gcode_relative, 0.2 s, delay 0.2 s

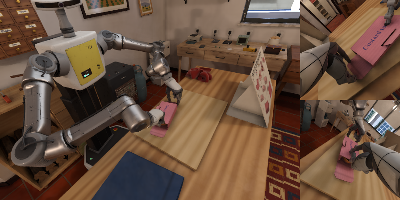R 614 -139 54, 3 17 -99, 17 97 17, 0, tips 27 85 102, 31 118 131, 5 44 70, -11 41 63. L 626 103 34, -2 1 -100, -95 32 2, 28, tips 13 -19 134, 16 -80 135, 7 -47 80, -11 -44 71. Base. Camera 824 -561 581, -38 70 -61, 90 42 -8

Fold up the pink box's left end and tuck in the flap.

T2 G91 G1 X0.0 Y-4.6 Z-0.7 A1.2 B3.9 C1.5 S10.7
T2 M100 (thumb) 0.1 1.6 0.6
T2 M100 (index) 0.0 -1.8 0.8
T2 M100 (middle) 0.0 0.0 -1.8
T2 M100 (ring) 0.0 0.0 -2.0
